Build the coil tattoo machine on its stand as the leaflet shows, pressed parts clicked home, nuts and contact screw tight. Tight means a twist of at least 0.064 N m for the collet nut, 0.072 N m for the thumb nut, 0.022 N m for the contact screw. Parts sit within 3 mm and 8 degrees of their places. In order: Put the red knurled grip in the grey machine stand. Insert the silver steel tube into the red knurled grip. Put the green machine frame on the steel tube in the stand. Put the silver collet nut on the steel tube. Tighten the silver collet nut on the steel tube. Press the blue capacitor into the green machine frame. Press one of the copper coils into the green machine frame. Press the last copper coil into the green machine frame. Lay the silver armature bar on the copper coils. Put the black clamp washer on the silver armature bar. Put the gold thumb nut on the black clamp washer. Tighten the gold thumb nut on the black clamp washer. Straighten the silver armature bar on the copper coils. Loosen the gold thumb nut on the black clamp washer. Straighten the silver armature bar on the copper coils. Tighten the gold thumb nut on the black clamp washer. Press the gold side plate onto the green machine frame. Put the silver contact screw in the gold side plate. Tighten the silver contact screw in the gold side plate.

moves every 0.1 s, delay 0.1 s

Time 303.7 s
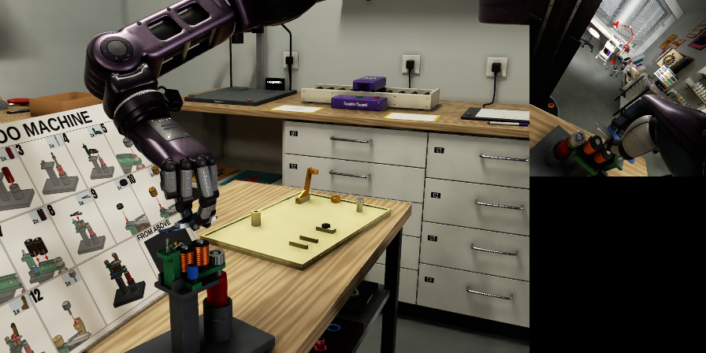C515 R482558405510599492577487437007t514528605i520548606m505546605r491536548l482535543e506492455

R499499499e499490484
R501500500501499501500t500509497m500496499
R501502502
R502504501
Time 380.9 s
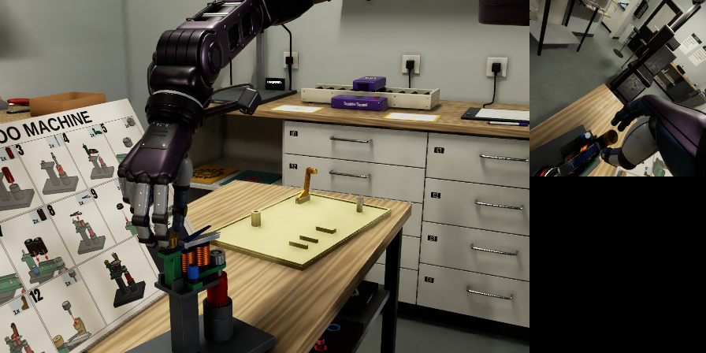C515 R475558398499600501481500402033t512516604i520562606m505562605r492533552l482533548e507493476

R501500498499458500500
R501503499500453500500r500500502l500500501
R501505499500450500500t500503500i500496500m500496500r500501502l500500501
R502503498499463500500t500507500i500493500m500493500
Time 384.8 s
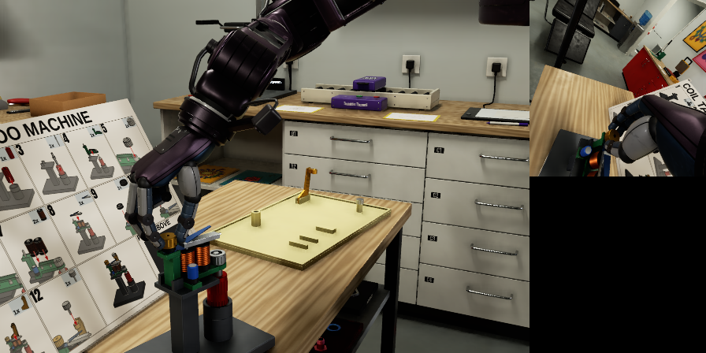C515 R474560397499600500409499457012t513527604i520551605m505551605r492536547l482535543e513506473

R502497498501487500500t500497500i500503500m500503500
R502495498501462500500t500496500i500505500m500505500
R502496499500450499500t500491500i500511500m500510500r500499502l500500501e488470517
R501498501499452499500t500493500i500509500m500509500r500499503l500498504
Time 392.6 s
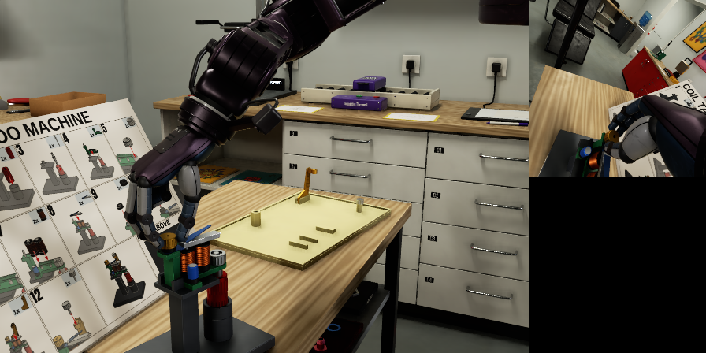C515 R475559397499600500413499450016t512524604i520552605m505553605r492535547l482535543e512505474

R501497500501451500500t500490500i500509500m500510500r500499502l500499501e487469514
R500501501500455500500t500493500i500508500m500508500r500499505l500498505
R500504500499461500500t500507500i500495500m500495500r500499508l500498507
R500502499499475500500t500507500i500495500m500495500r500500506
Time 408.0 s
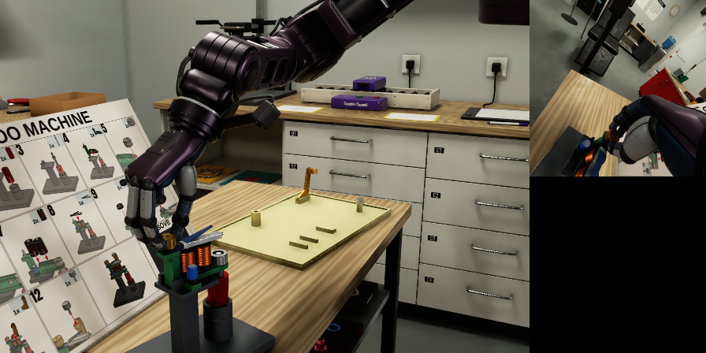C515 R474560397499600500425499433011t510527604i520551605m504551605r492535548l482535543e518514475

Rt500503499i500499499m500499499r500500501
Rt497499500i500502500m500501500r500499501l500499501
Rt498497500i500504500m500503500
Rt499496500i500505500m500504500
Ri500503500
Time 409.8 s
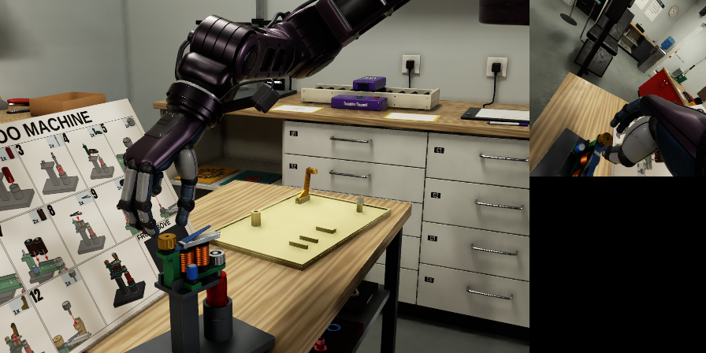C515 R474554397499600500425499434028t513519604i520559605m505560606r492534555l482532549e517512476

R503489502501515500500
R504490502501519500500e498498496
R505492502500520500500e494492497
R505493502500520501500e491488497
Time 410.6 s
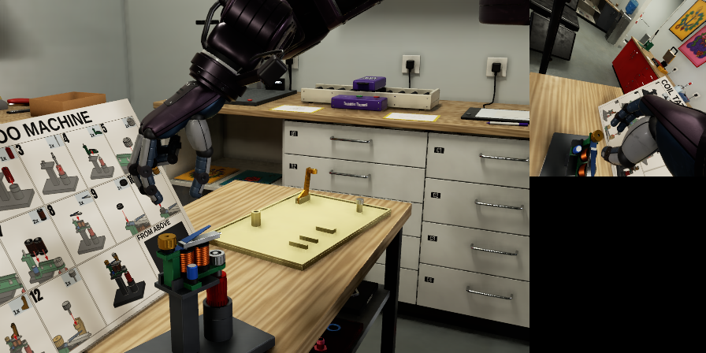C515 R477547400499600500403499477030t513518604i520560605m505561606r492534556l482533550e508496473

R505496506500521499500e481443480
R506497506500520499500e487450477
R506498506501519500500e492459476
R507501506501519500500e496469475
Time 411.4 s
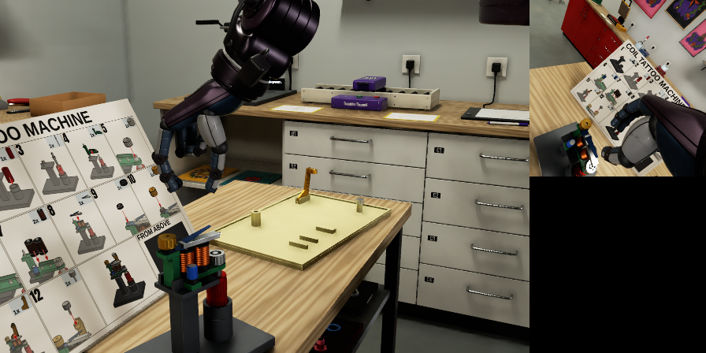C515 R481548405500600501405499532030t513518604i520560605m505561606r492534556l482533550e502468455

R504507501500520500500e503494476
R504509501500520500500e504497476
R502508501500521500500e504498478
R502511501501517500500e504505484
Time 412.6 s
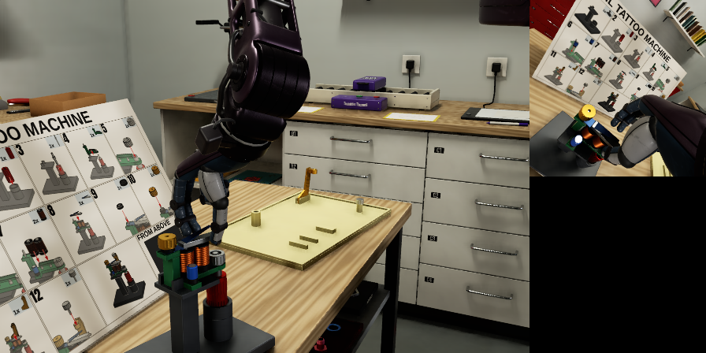C515 R482562407500600501428499569030t513518604i520560605m505561606r492534556l482533550e504476443

Rt500503500i500497500m500497500
Rt500507500i500493500m500493500
Rt500506499i500497499m500497499r500500499
Rt500505500i500494500m500494500r499500500
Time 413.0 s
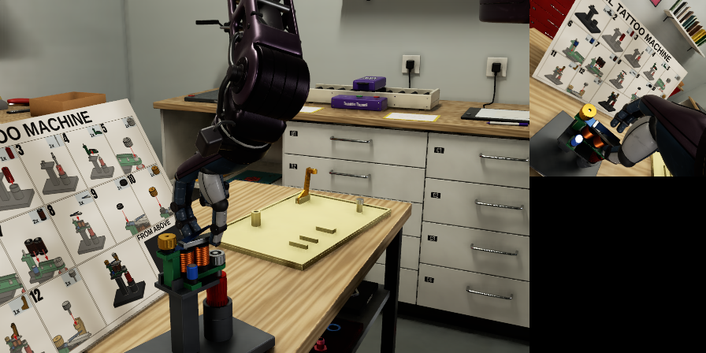C515 R482562407500600501428499569022t513522605i520556605m505556606r492534556l482533550e504476443

Rt500499500i500495500m500494500r499500500
Ri500496500m500495500r500500501
Rt500501500i499500500m500499500
Rt500508498i499498499m500498498r501500499
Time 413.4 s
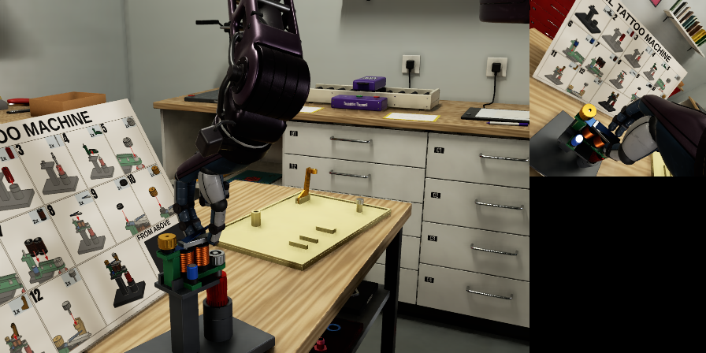C515 R482562407500600501428499569016t513522604i520551605m505551605r491534556l482533550e504476443

Rt501514497i499495499m500496498r500500497l500500498
Rt501515496i499494498m499495497l501500498
Rm499496499
Ri500495498m500495498r500500498l501501498
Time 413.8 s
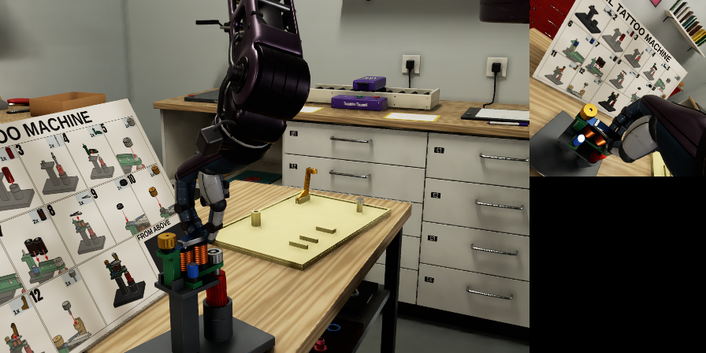C515 R482562407500600501428499569007t513529603i519549604m505549604r492534553l482533548e504476443

Rr500500498
Rr500500498l500500498
Ri499496499m499496499r500500498l500500499
Rt500504499i499498500m499498500r500500499
Rt500499500i500501500m500501500r500500501l500500501
Rt500497500i500503500m501503500
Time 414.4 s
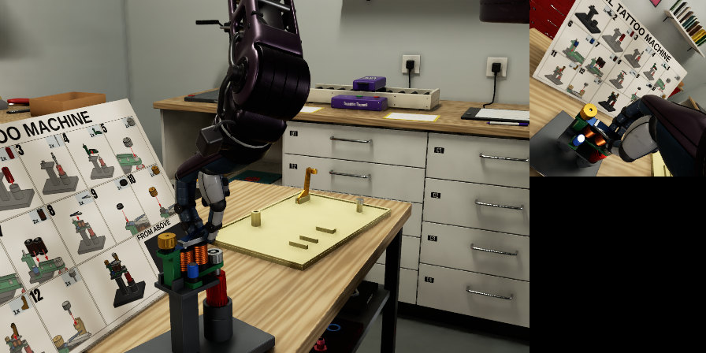C515 R482562407500600501428499569008t512528604i519549605m505549604r492534551l482534546e504476443

Rt500496500i500505500m501505500
Rt500497500i500505500m500505500
Rt500498500
Rt500499500
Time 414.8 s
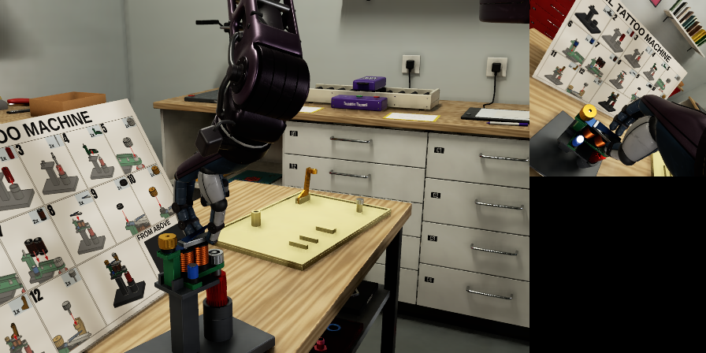C515 R482562407500600501428499569018t512524604i520554604m505554604r492534552l482534547e504476443

Rt500499500i500502500m500502500r500500501l500500501
Rt500498501m500503501r500500502
Ri500502501l500500501
Ri500502501r500500502l500500501
Rt500499500m500501500r500500502l500500501
Rl500500501
Rl500500501
Rl501499501
hold
R501500500
hold
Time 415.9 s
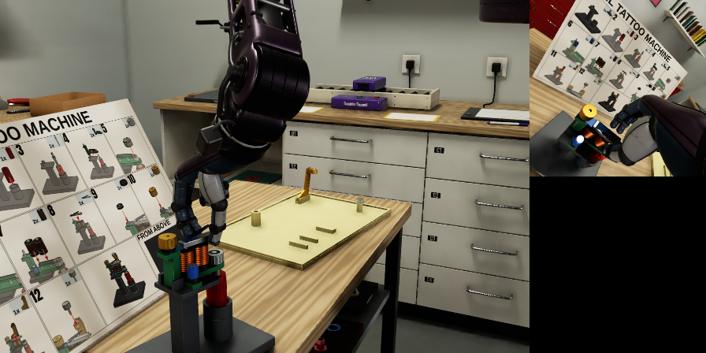C515 R482563407500600501428499569023t512521605i520557605m505557605r492534555l483533550e504476443

hold
R502499498500503500500
R503499497500505501500t500505500i500495500m500495500e502498493
R503499497500504501500e502497492
Rt500505500i500494500
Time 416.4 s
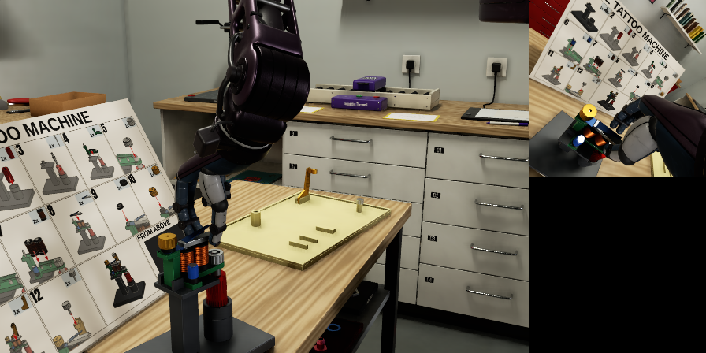C515 R483562406500600501431499572017t512524605i520554606m505554605r492534555l483533550e505475441

Rt500505500i500494500m500495500
Rt500505500i500494500m500495500
Rt500505500i500494500m500495500
Rt500501500i500498499m500497500
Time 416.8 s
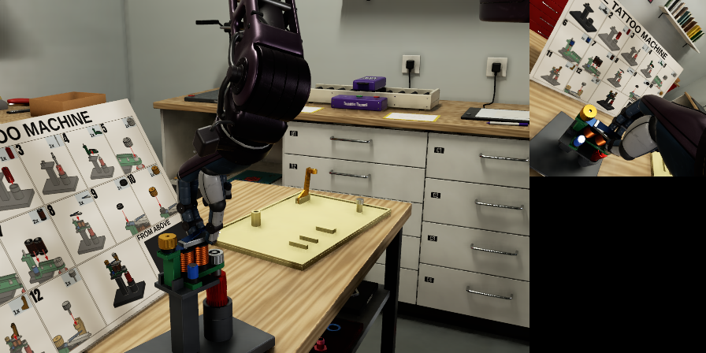C515 R483562406500600501431499573009t512528605i520549606m506549605r492534555l483533550e505475441

R501500499t501508497i499495498m500497498
Rt502516493i498492496m499494496r500500498l500500498
Rt503522491i498489496m499491495
Rr500500497
Rt502520492i498489496l501500498
Rr500500498
Rr500500498l501500498
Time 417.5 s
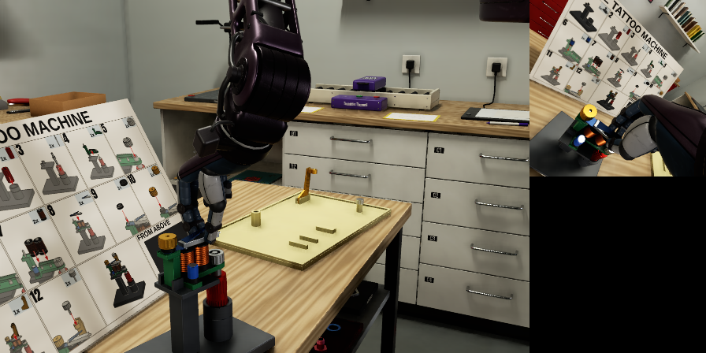C515 R483562406500600501431499573006t512530604i520548606m505548605r492534552l483533546e505475441

hold
Rr500500498l500500498
R501500500500499500500
R500500501500496500500r500500498
R499500502500494500500e498502506
R499499502500494500500e497503509
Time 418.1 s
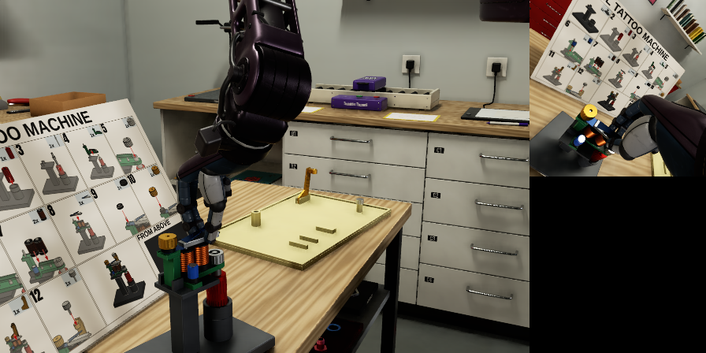C515 R482562406499600501428499569006t512530604i519548606m505548604r492533549l483533544e505475442

R499499502500496500500e498503508
hold
R500500500500499500500
hold
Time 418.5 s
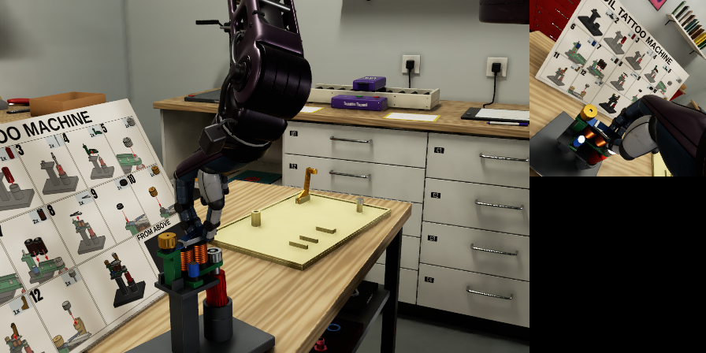C515 R482562407500600501425499567006t512530604i519548606m505548604r492533549l483533544e504476444

hold
hold
hold
R501500499500502500500
R502500498500505500500e501499494
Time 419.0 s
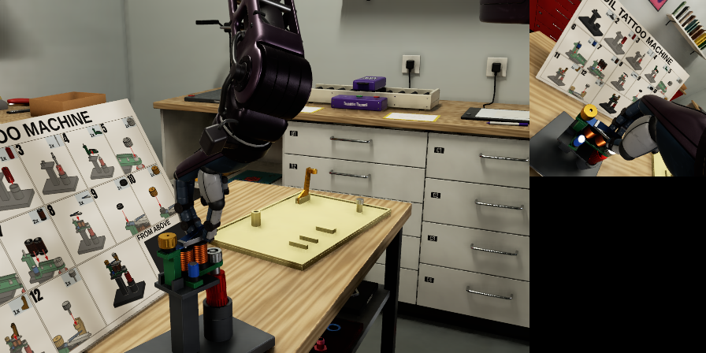C515 R482562407500600501426499567006t512530604i519548606m505548604r492533549l483533544e504476444

R502500497500506500500e502498491
R502500497500506500500e502498491
R502500498500505500500e502499493
R502500498500504500500t502515494i499492497m500494497r500501499l500501499e502499495
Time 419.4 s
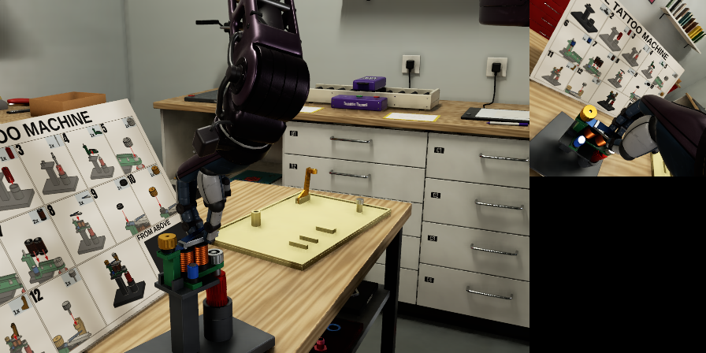C515 R483562406500600501432499573006t512530604i520548606m505548605r492533549l483533544e505475441

Rt501505498i500497499m500498499r500500499l500501500
Rt500499500i500501500m500501500r500499500l500500501
Rt500497500i500504500m500503500r500499501l500499501
Rt500495500i500506500m500505500
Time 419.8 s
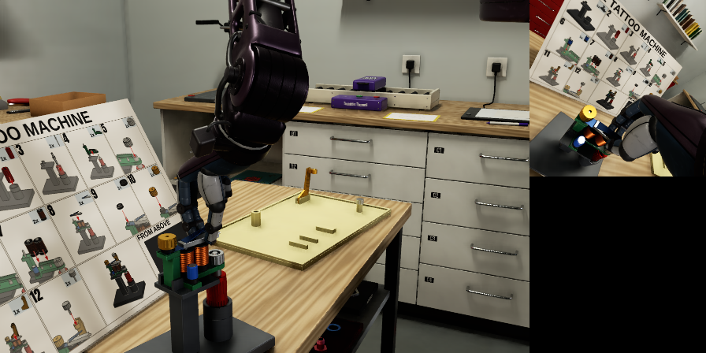C515 R483562406500600501433499574009t512528604i520549606m505550605r492533549l482533545e505475440

Rt500488500i500513500m500512500r500500502l500500501
Rt501491500i500514499m500510500r500501504l500500503
Ri500509499m500506500
Ri500502500r500500502
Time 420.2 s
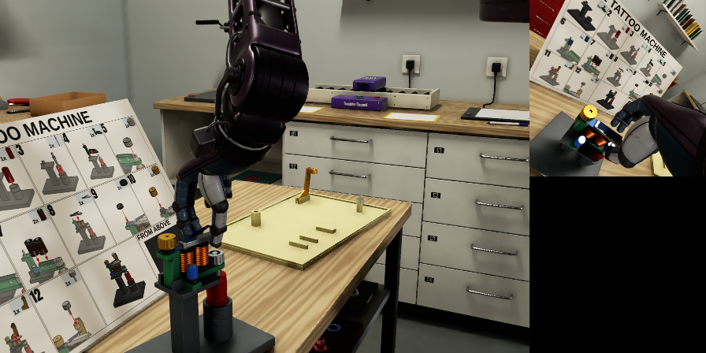C515 R483562406500600501433499574031t513518604i520563605m506561605r492533552l482533547e505475440

Ri500498500r499500503l500500503
hold
Ri500498500
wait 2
R502489500
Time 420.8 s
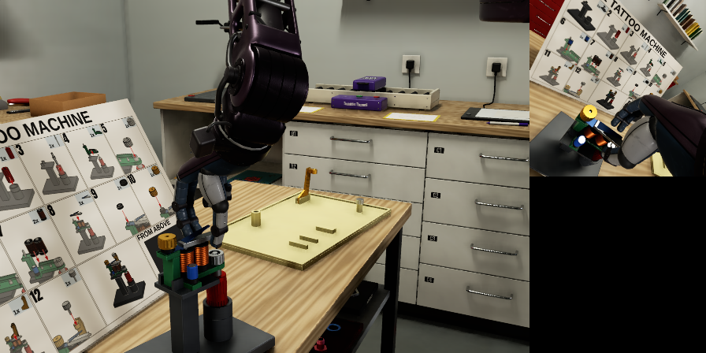C515 R483562406500600501433499574030t513517604i520560605m506560605r491533555l482533550e505475440

R502480500e498481500
R501480500e499479499
R501484499500499500500
R500486498501493500500
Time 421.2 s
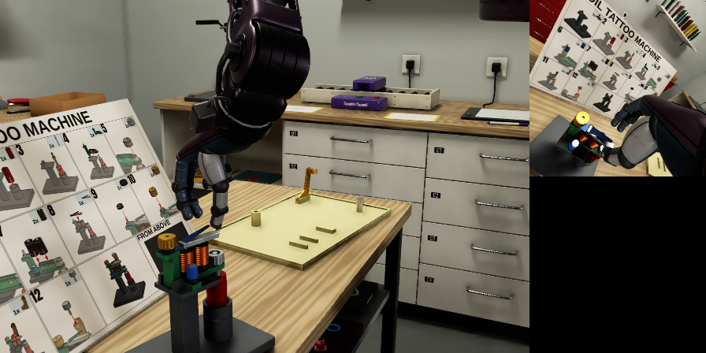C515 R483555406500600501433499574030t513517604i520560605m506560605r491533555l482533550e505468440

R498487497501487500500e496493510
R497488496500483500500e496496513
R497490496500481500500e496497515
R497491495500480500500e496497517
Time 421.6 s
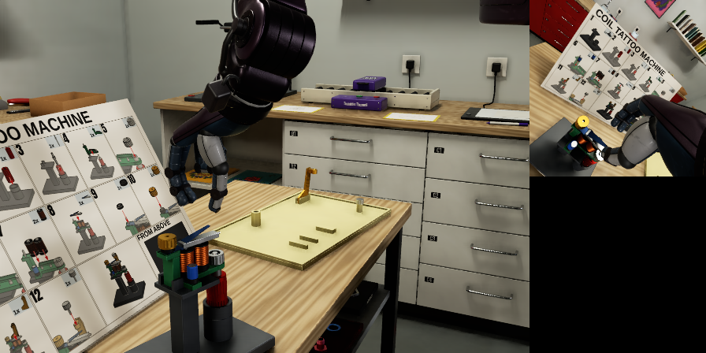C515 R482551404499600501418499558030t513517604i520560605m506560605r491533555l482533550e503466445

R496492495500481500500e496501517
R495493493500481500500e497501515
R495494493500481500500e498498512
R494494493499481500500
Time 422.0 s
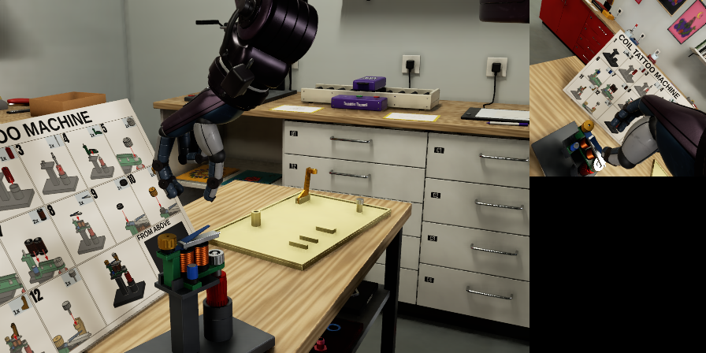C515 R479548402499600502406499534030t513517604i520560605m506560605r491533555l482533550e502466450

R494495493499481500500
R494497494500483500500e498499511
R495500493500484500500e499503510
R495504493500483500500e498508512
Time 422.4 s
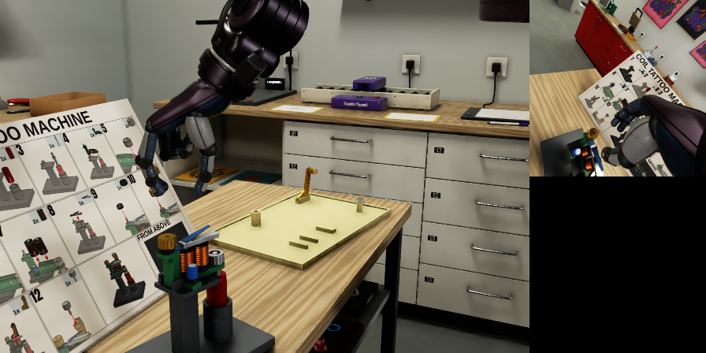C515 R477547399499600501400499509030t513517604i520560605m506560605r491533555l482533550e502465454

R495507494500481500500
R495507496500481500500
R497510497499481500500e500520519
R499512498499483500500e500526522
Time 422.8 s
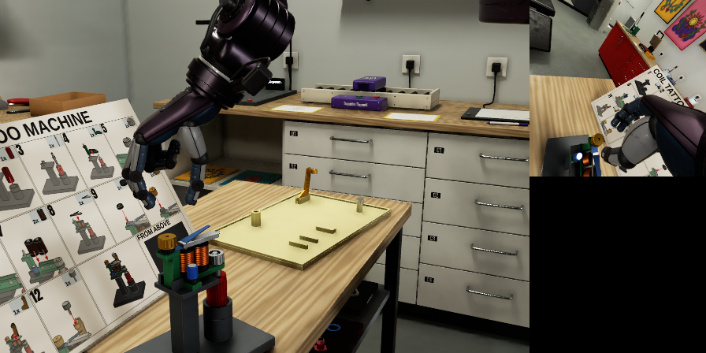C515 R475550397499600501402500482030t513517604i520560605m506560605r491533555l482533550e501469460

R499514499499486500500e501526517
R500516499500491500500e502525510
R500514499e504523507
R502515499e504520503
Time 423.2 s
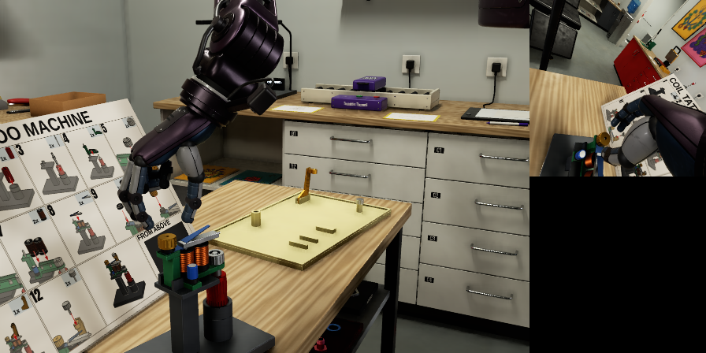C515 R474556397500600501405500469030t513517604i520560605m506560605r491533555l482533550e502480465

R502513500e503513501
R502509500
hold
hold
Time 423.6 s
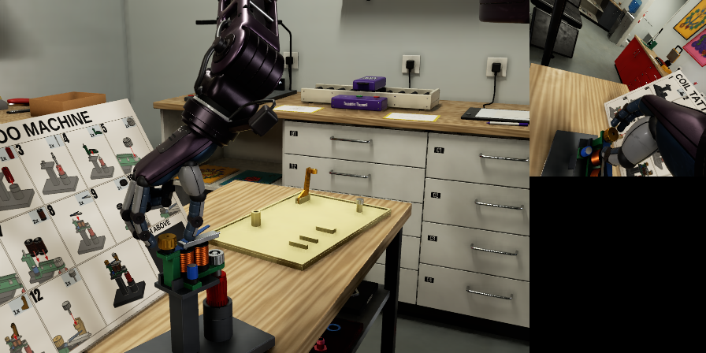C515 R475560397500600501405500469030t513517604i520560605m506560605r491533555l482533550e503483465

hold
R500499499
R500499498t500505500i500495500m500495500
Rt500502500i500499500m500499500
Rt500510498i500496499m500496499r500501499l500500499
Rt500504500i500496500m500496500r500501500l501500500
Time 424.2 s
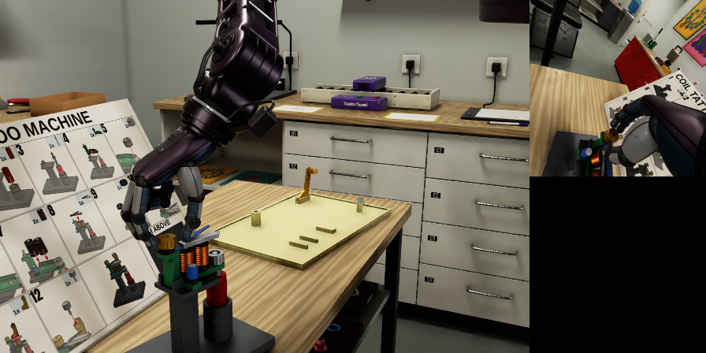C515 R474560397499600500405500469025t513520604i520558605m506558605r491533555l482533550e503483465

Ri500497501
Rt500501501i500497501m500497501r500500501l500500501
Rt500502500i500496500m500496500
Rt500503500m500497500
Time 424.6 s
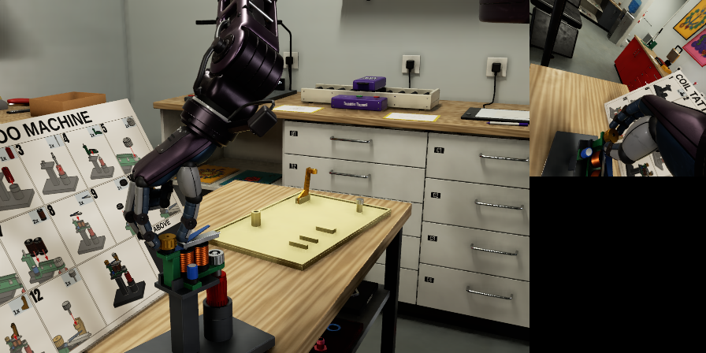C515 R474560397499600500405500469015t513525604i520553606m506552605r491534556l482533550e503483465

Rt500507498i499495498m500497498r500500499l500500499
Rt501515495i499491497m499494497r500500497l501500498
R501500499500496500500t502521492i498488496m499491496
R501500499500479500500l501500498e500500514
R501499499500461500500t503521492i498487496m500492497r500500498l501500498
R502499499500451500500m500492497r500500498
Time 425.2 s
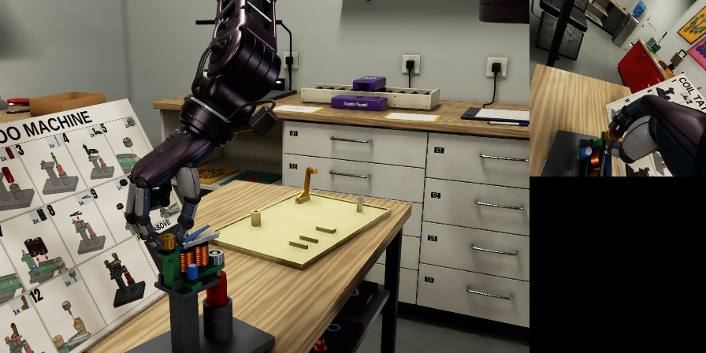C515 R474560397500600501412500452011t513528604i520553605m504550604r491534553l483533548e503482469

R502500499500451500500i498486495r500500498l500500498e496474500
R502499498499467500500t499518493m500493497r500500498l500500498
Rt498516494i497487496r500500498
Rt498514495i497489496m501495498r500500498l500500498
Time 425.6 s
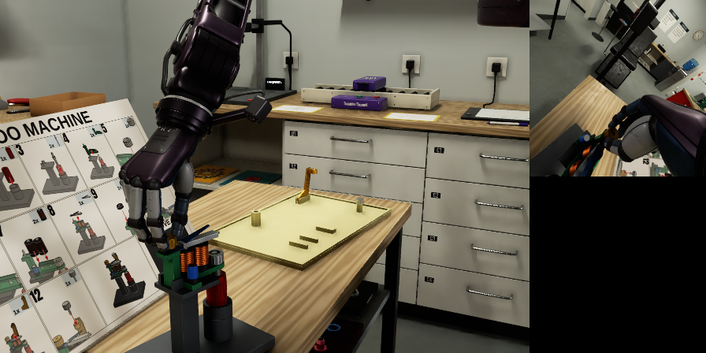C515 R474560397499600500450499414010t515528604i521553606m504550604r492534551l483533546e502474468

Rt498513496i498490497m501496499r500501498l500501498
Rt497511496i498491497m501497499
R502500498500499500500t498506498i499495498m500498499l501500500
R502500498500497500500t500501500i499500500m499500500r500499501l500499501e500499498
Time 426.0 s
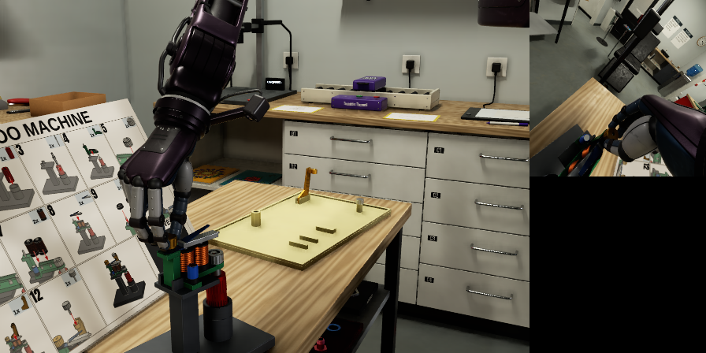C515 R474560397499600499450499413011t514528604i521553606m505550605r492534548l482534544e502474468

R503500498501505500500t501498500i500502500m500502500r500499501
R504498498501524500500t501497500i500504500m500504500
R502496498500541500500t500492500i500509500m500509500r500500502l500500501
R500495499500551501500t499490500m501511500l500500502e506531498
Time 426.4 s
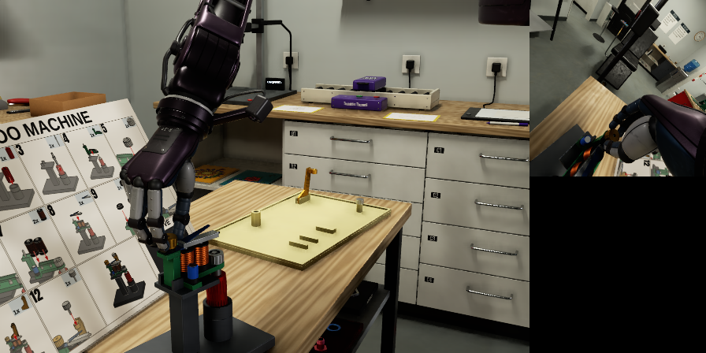C515 R475560397500600500435500424018t515525604i520556606m504554605r492534549l482532545e503483472

R499496499500554502500t498493500i500505500m501509500r500501504l501500502e504523481
R499497498500556502500m501504500r500500504l500500502e504520470
R500498498500557501500l500501503e503510461
R501502499501557500500m500499500e500487446
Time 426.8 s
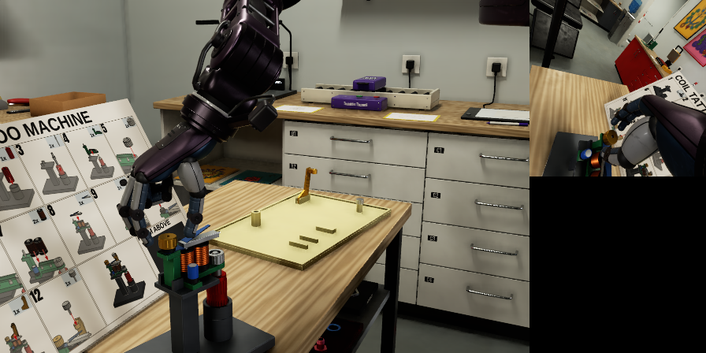C515 R474558397500600500401500488034t513517604i520563606m505563605r492534554l482532547e505490462

R500504500501555501500t500505500i500494499m500496500r500500501l500500503e500470436
R498501500501537502500t500511500i500489499m500489500r500500501e502474454
R499499500501517502500i499494500m500489500e502488478
Rt500503500i499496500m500496500
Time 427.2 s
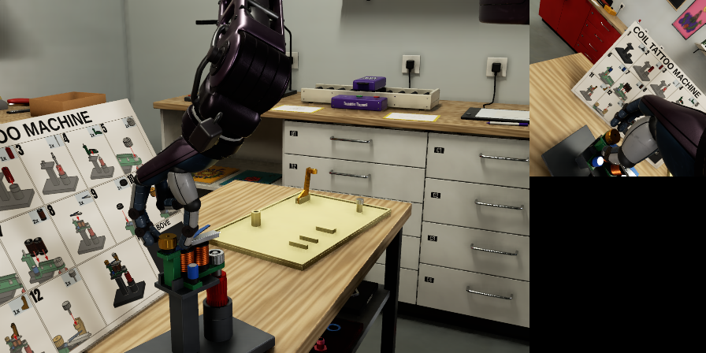C515 R474560397500600500412500547020t513523604i520555605m505557605r492534555l482533550e505482445

Rt500503500i500497500m500497500
R500499501t500504499i500497499m500498499l500500499
R500499500t501511497i499495499m500495498r500500498l501500498
Rt501517494i499493498m500493497
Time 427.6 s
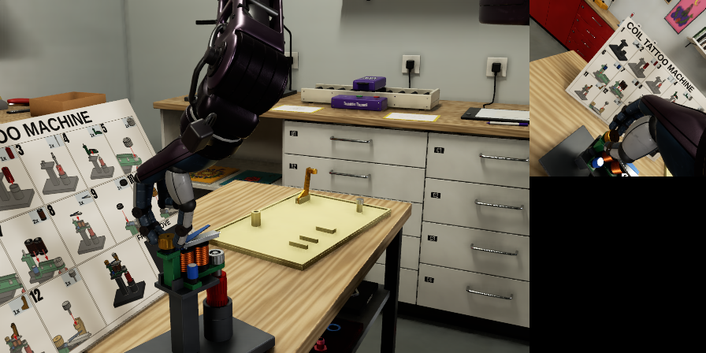C515 R474560397500600501413499548015t513525605i520552605m505552605r492534555l482533550e505482444

R501499500500498500500r500500497l501500498
R500500500500482500500t501517494i499492497m499491497l501500498e497504518
R500500500500462500500t501517494i498491497r500500498e494502533
R501500500500451500500t501519493m499491496r500500498l500500498e493499541
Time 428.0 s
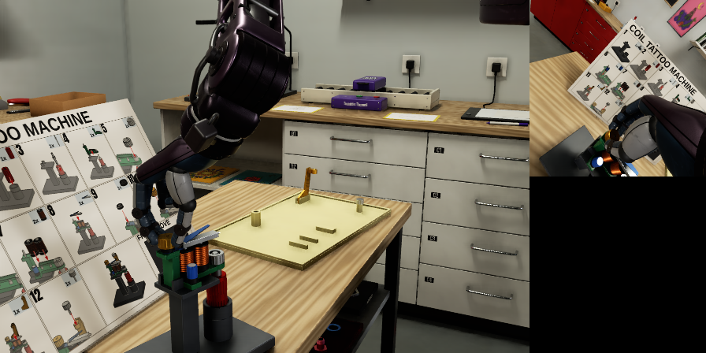C515 R474560397500600501406500534012t514527604i520551605m505551604r492533552l483533547e504482451

R501500501500448500500t501521492i498490497m500491496r500500498l500500498e496501545
R501500500499448500500t500522491i499489496r500500498e499505545
R501500500499447500500r500500498l500500498
R502500500499446500500t499521491r500500498
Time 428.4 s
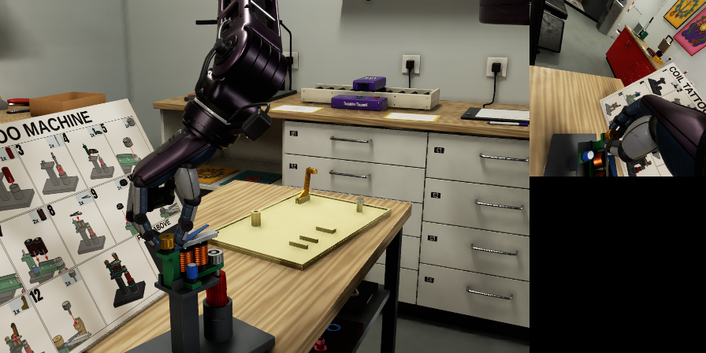C515 R474560397499600501407500463011t515527604i520551605m504550604r492533550l483533545e503482467

R502500500500449499500t498520492i498490496r500501498l500501499e498482512
R501500499500466500500t498518493i498491497l500501499e499489505
Rt499517494
R501499499499497500500t500517494m500492497r499501499l500501499
